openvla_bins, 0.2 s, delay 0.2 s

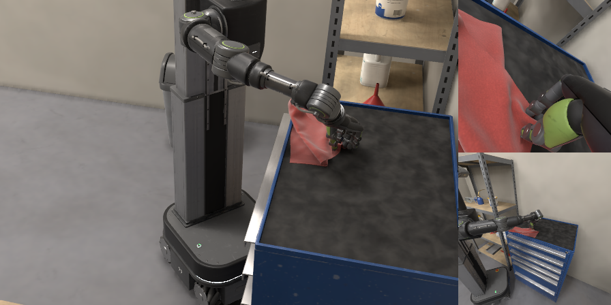R 298 -25 1763, -2 81 58, 75 -37 55, 13, tips 16 35 113, 25 62 113, 6 65 114, -11 65 111, -28 64 100. Camera 1976, 2 -81 -58

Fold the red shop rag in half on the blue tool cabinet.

126 129 126 128 128 128 0 128 131 128 129 126 128 128 126 128 128 126 128 129 125 127
